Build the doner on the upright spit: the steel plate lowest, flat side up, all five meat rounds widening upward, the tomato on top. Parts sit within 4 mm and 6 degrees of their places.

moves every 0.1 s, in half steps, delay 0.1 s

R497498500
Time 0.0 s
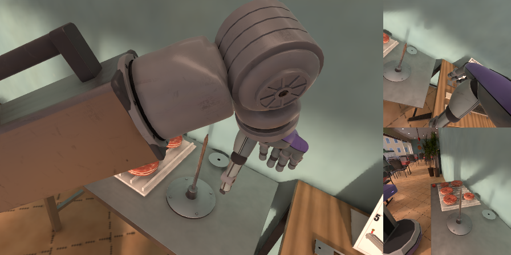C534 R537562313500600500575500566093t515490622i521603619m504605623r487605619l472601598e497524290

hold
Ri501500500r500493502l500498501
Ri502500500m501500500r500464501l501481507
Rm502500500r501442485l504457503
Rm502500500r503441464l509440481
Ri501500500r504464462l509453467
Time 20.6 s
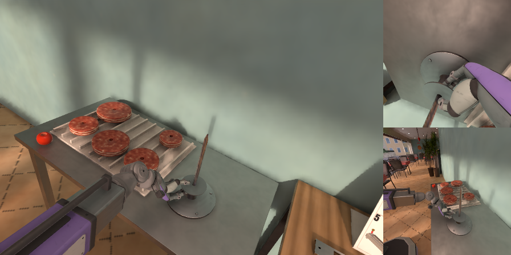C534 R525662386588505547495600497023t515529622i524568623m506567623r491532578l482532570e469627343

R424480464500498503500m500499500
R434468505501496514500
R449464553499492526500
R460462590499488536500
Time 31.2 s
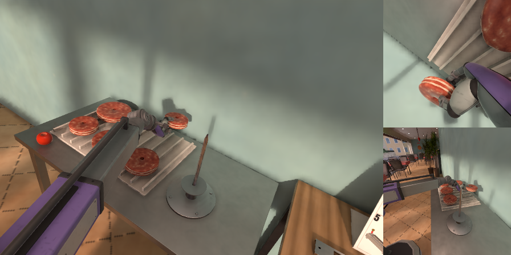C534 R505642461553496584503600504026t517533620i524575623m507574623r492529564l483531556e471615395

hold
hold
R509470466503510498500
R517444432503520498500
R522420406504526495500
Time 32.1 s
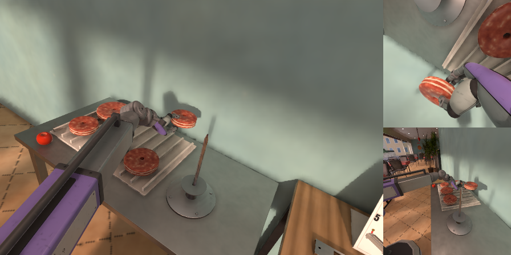C534 R512623438570492571507600505026t517533620i524575623m507574623r492529564l483531556e468600379

R520414410504524495500
R520418410504524495500
R522418409504526495500
R524422405504526495500
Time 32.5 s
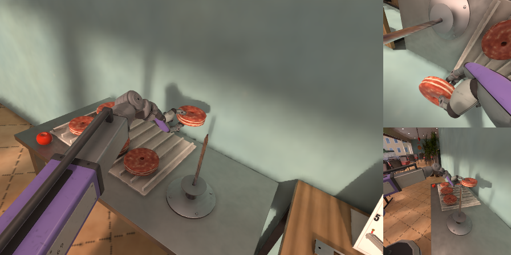C534 R516607422579490560510599505026t517533620i524575623m507574623r492529564l483531556e467588368

R525428399502528493500
R527436395502530493500
R527446393502530493500
R527466393504532495500
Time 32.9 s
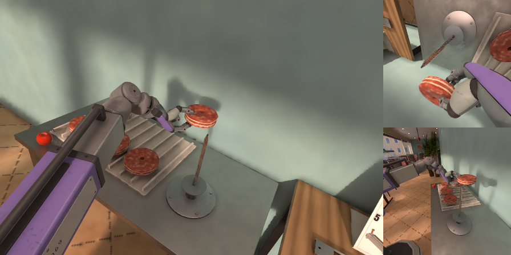C534 R521595403588486546514599504026t517533620i524575623m507574623r492529564l483531556e467580358

R524486398502532493500t505533481m498477492
R515496429502524496500
hold
hold
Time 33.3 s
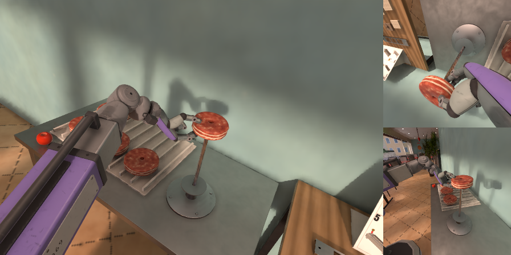C534 R524594388593484532516599503026t519533620i524576623m506574623r492529564l483531556e467580351

hold
hold
hold
R503510500496500498500t502533481
R504520502495500496500
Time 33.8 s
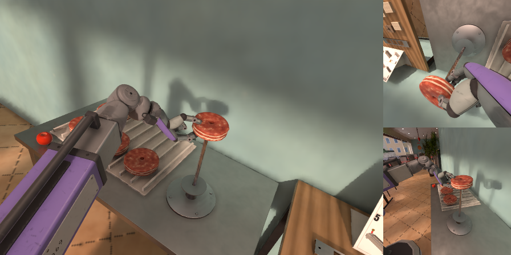C534 R524594389593484532516599502026t519533620i524576623m506574623r492529564l483531556e467581351

R503526500495500496500
R500524500
R500526497
R500528497
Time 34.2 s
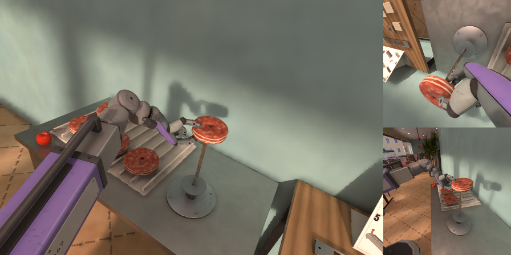C534 R524599389593483532518598499026t518533620i524576623m506574623r492529564l483531556e467585352

R500532497
R502530499
R503520500
R504508499
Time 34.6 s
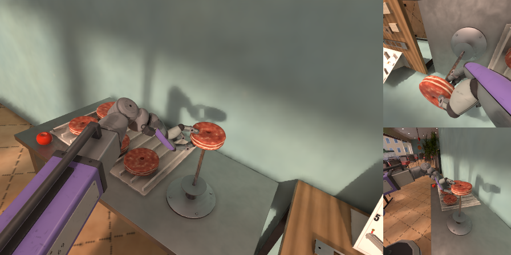C534 R524604389593483532518598499026t518533620i524575623m506574623r492529564l483531556e467589352

hold
Rt501533481i498481497
hold
R504500499500500500500t500518492i499490499m500488497r500500499
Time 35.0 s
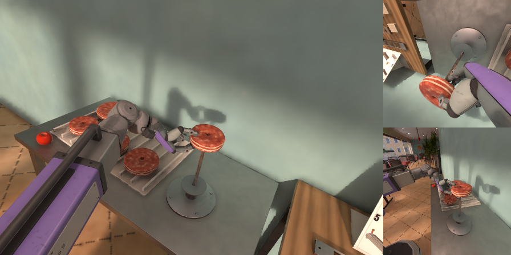C534 R524606389593484532517598499026t518533620i523576623m506574623r492529564l483531556e467590352

R504502499t501500500i501500500m500499500r500500501
R504504499t501499500m500500499r499500500
R504506499i500501500m500501500r500500499
R502510499t500500499r500500499
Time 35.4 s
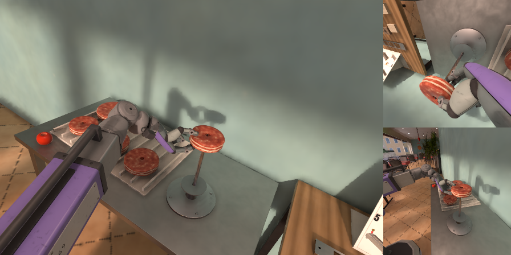C534 R524607389593484532517599499031t518530620i524577623m506576623r492529565l483531557e467591352

R502516499i500501500m500501500
R503536498499500506500t500496500i500504500m500503500r500500501
R506564498498500514500t499490502i500505500m500504500r500500505l500500502
R508588497497500522500t498489502i500504500r499501509l500500508
